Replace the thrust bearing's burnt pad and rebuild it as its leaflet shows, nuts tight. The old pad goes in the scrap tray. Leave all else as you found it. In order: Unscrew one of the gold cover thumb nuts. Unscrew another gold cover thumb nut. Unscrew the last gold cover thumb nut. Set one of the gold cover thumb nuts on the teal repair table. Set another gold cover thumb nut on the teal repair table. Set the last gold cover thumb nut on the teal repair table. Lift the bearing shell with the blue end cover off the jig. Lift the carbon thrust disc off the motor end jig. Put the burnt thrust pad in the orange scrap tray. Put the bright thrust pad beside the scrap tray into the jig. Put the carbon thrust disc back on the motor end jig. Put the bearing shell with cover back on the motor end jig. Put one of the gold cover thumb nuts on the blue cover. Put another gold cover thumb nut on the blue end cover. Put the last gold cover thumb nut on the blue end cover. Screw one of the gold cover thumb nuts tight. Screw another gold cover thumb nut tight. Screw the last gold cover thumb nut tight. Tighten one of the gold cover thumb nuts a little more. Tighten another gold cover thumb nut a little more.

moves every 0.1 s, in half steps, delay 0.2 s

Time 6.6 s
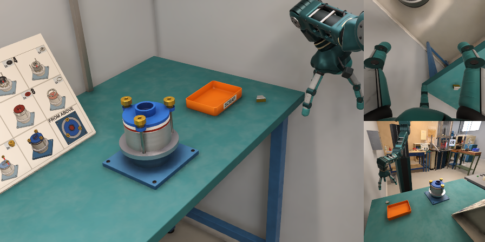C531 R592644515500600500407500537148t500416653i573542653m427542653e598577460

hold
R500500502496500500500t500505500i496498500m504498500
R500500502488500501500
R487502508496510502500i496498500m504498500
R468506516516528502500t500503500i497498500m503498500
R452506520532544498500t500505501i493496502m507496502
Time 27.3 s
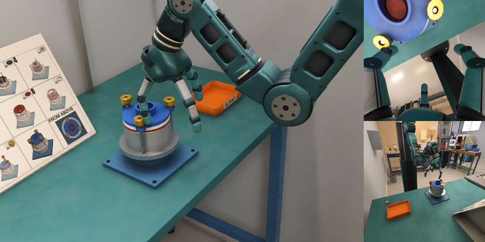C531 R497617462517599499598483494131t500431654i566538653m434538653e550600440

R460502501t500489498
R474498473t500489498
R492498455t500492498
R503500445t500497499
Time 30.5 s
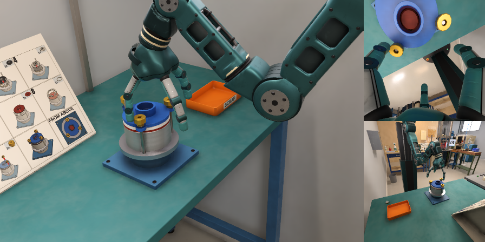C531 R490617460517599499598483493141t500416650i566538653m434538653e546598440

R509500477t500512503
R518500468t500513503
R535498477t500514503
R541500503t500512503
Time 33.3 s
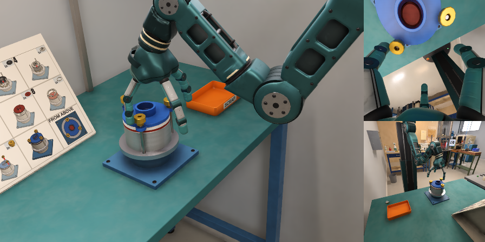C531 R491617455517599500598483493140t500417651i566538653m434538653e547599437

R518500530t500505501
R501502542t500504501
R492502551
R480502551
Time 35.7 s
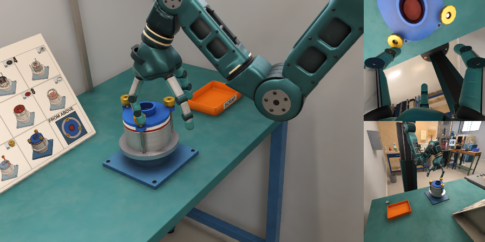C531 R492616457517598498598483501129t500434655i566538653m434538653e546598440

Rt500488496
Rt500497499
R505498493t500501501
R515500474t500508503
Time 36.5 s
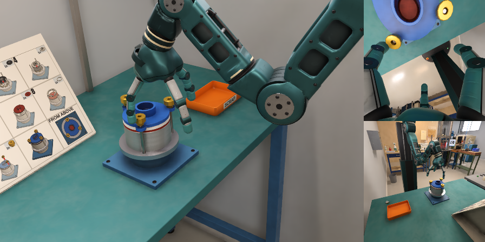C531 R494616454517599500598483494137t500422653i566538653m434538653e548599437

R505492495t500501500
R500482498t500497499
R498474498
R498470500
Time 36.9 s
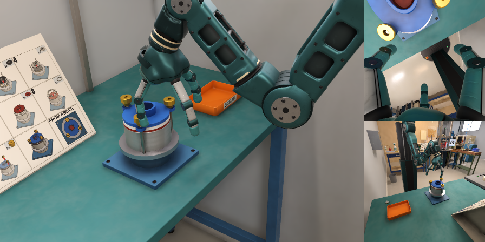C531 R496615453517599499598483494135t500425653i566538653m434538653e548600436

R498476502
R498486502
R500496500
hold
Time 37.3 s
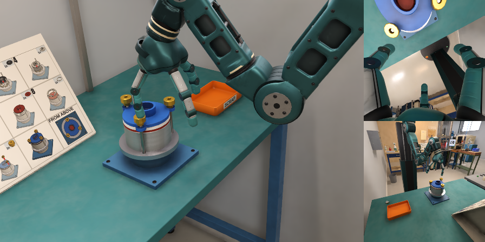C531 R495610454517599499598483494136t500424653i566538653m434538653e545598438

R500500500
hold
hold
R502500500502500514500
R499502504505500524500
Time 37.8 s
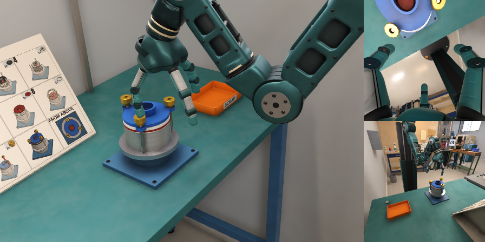C531 R495610454517599499598483494136t500424653i566538653m434538653e545598438

R467510526501500508500
R435518546496500484500
R444530539496500480500
R478538517
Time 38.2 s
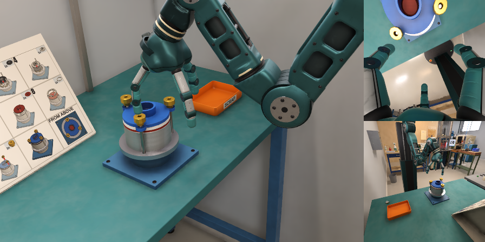C531 R491611457510599500599490494136t500424653i566538653m434538653e544597440

R512528502
R532508494
R532498482
R527500472
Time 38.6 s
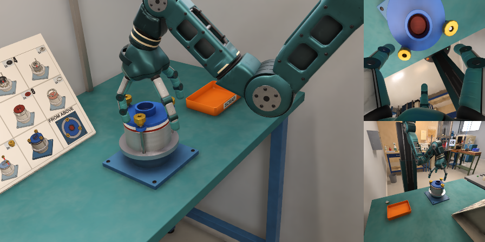C531 R488617461517598499598482494136t500424653i566538653m434538653e544597440

R530502478t500507502
R537500491t500509502
R530498514t500509503
R517500536t500510503
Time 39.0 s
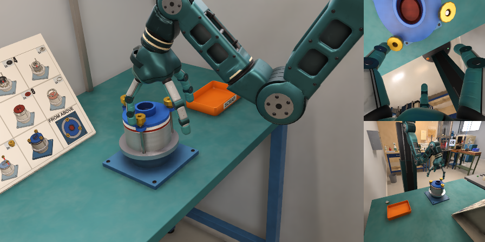C531 R493617456516599499599484494140t500417651i566538653m434538653e549600438

R502500550
R491502560
R473506542t500496499
R463506513t500494499
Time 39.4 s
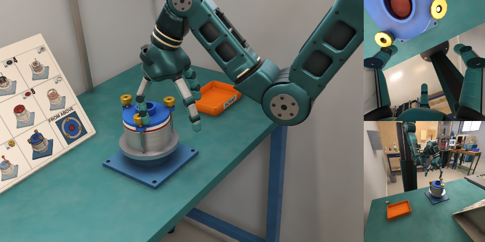C531 R496616461516599499599484496131t500432655i566538653m434538653e549599441

R475500479t500495499
R495496456t500496499
R508496449t500498499
R516500452
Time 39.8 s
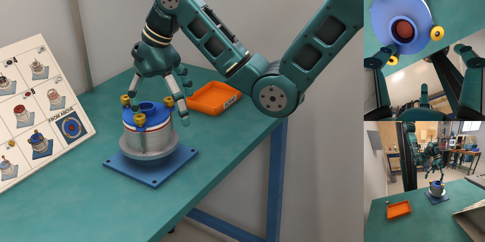C531 R490617464517599499598483493138t500422652i566538653m434538653e546598441

R531500472t500508502
R538500495t500507502
R527498521
R506498535t500501500
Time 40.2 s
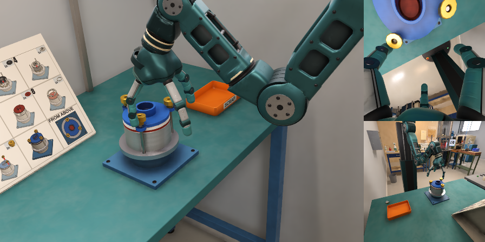C531 R495617456517599499598483494136t500424653i566538653m434538653e549600437

R493498543t500498500
R485498544t500494499
R471500530t500491498
R459502509t500492498
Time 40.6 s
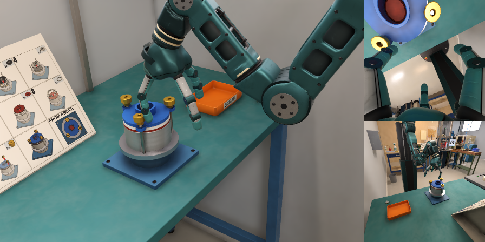C531 R496616463517599499598483494133t500429654i566538653m434538653e549599441

R469502482t500494498
R486500466
R484494472t500500499
R474486487t500504501
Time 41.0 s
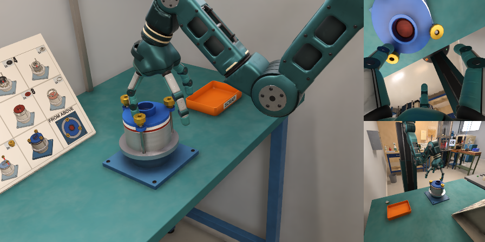C531 R490617463517599499598483494139t500419651i566538653m434538653e545597441

R478474501t500505502
R493468507500502502500
R517466526500508504500
R540470547503514508500
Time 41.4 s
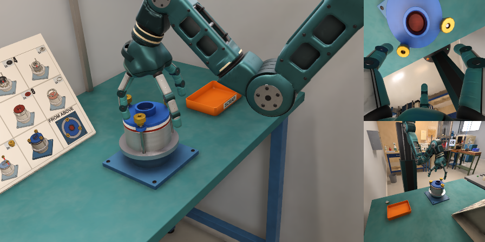C531 R487613461517599499598483494137t500422652i566538653m434538653e541595441

R554482562503520508500
R557498566500522504500
R548520561498520496500
R538538550497516490500
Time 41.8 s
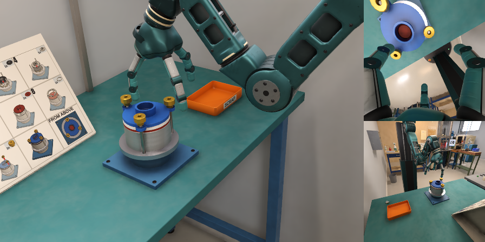C531 R495608470512599499598488482137t500423653i566538653m434538653e546596446

R522546528499510490500
R511544507
R513526494
R523510489
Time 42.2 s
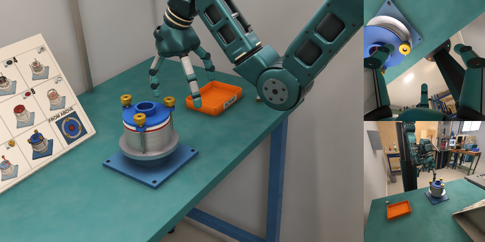C531 R502615479516599495595483473136t500423653i566538653m434538653e551598447

R519500477
R516500468
R525498471t500507502
R536498483t500508502
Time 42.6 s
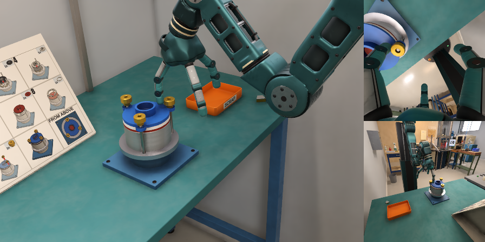C531 R505618475516599496595483473140t500418651i566538653m434538653e554601444

R533498510t500508501
R520498532
R508500545t500501500
R496502547t500497500
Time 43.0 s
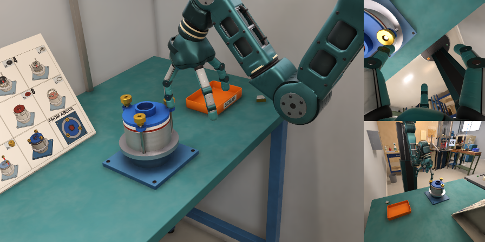C531 R511618473516599496595483474134t500427653i566538653m434538653e557602444

R478502537500502500500t500493499
R464500519t500491499
R467500492t500491498
R480500470t500491498
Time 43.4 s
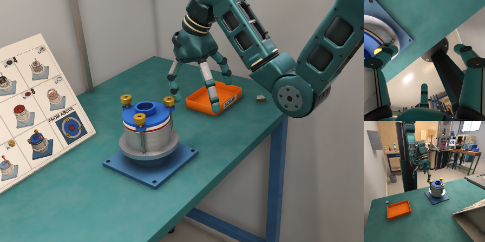C531 R510618482517599496595483473132t500430654i566538653m434538653e555600448

R492500471t500494498
R497500478
Rt500505501
Rt500507502
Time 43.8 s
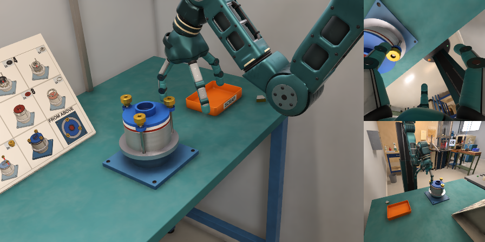C531 R506618479516599496594483472142t500415650i566538653m434538653e554600446

Rt500510503
R504498498t500511503
R503498494t500513504
R501498478t500514504
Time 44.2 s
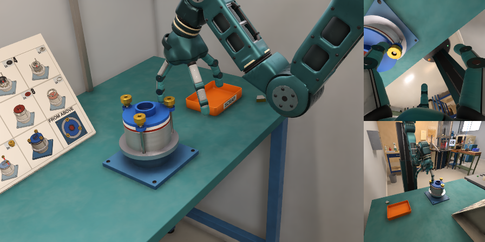C531 R506618479516599496595483472142t500415650i566538653m434538653e554600446

R503498463t500516504
R522498465t500517504
R538496479t500517504
R537496505t500517503
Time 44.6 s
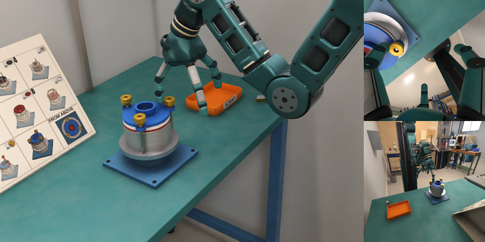C531 R505618475516599496595484473140t500418651i566538653m434538653e555601444

R522498532
R506500546t500494499
R494502545t500490499
R477502529t500490499
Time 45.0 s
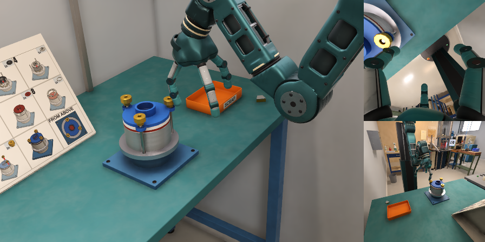C531 R511617478516599496595483473130t500433654i566538653m434538653e557601445

R467500510t500492498
R472500485
R486500467t500496499
R494500452t500498499
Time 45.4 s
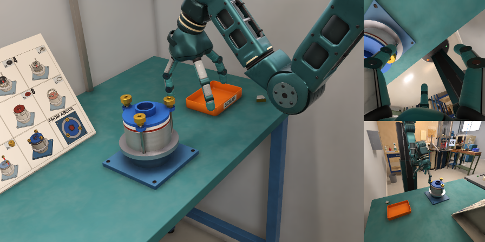C531 R507617482517599496595483472136t500423653i566538653m434538653e554599448

R502500447
R521500457t500508502
R537498477t500509503
R537500509t500509503
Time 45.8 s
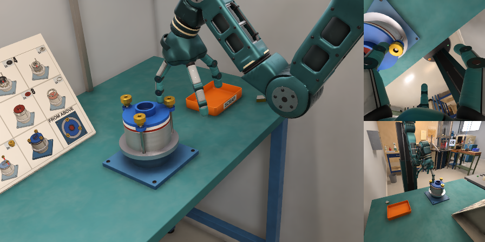C531 R506617473516599496595483473140t500417650i566538653m434538653e555601443

R523502535t500507502
R508502549
R496500549t500498499
R478498533t500494499
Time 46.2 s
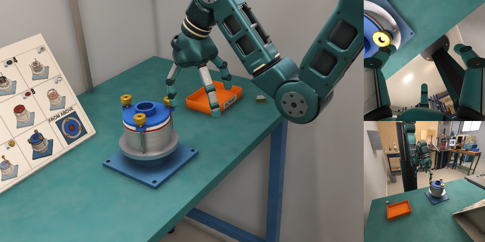C531 R512617476516599496595483474132t500430654i566538653m434538653e557601445

R464498515t500494499
R470498488t500495499
R484498466t500493498
R492498451t500495498
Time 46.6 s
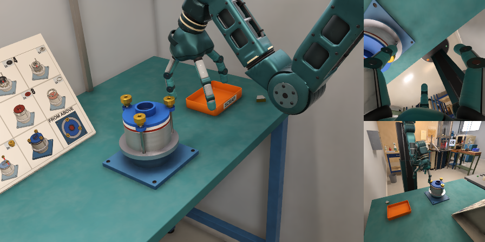C531 R507617482517599496595483473134t500427654i566538653m434538653e554599448

R499500444
R519500455t500507502
R537498475t500508503
R535500510t500507502
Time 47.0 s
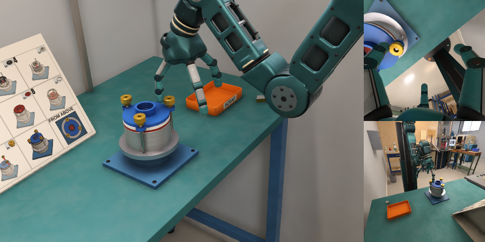C531 R506617473516599496595483473140t500418651i566538653m434538653e555601443

R520502534
R506502546t500501500
R496502549t500496500
R478502537t500493499
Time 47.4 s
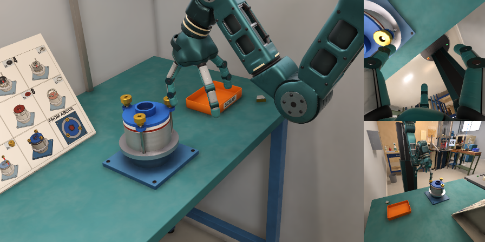C531 R511617475516599496595483474133t500429653i566538653m434538653e557601445

R464502519t500491498
R465500490t500491498
R476500467t500491498
R488500451t500494499
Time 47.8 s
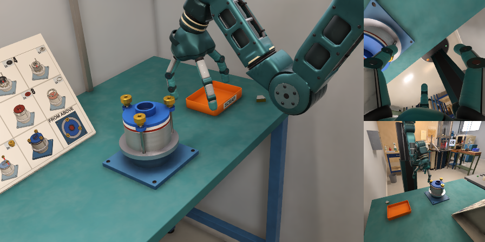C531 R508617482516599495595483473134t500426653i566538653m434538653e554599448

R501502445t500501500
R521500459t500506501
R538498481t500507502
R532498512t500507502
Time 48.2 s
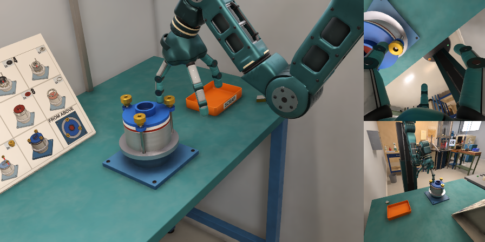C531 R506617473516599496595483473141t500416650i566538653m434538653e555601443

R516500534
R504500548t500503501
R494502549
R477502539t500495499
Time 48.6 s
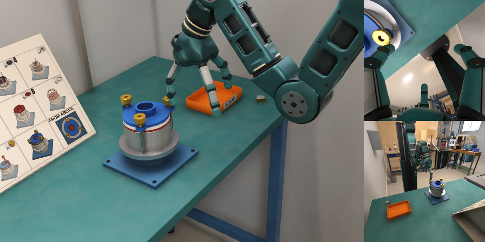C531 R512617475516599496595483475133t500428653i566538653m434538653e557601445

R462500521t500492498
R467498492t500491498
R478496466t500491498
R488498451t500494498
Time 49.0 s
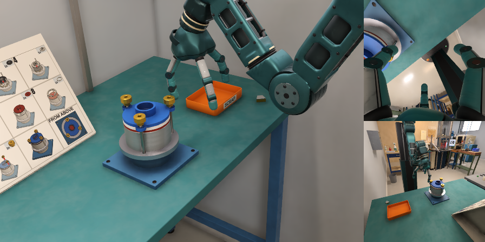C531 R508617482517599495595483473134t500427653i566538653m434538653e554599448

R495500444
R517500458t500506502
R534498478t500509503
R531500508t500508502
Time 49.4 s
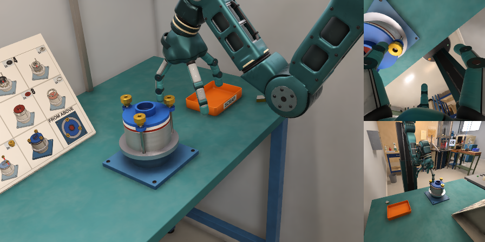C531 R506617473516599496595483473141t500416650i566538653m434538653e554601444

R518502532t500507502
R506502548
R496500551t500499500
R479500539t500495499
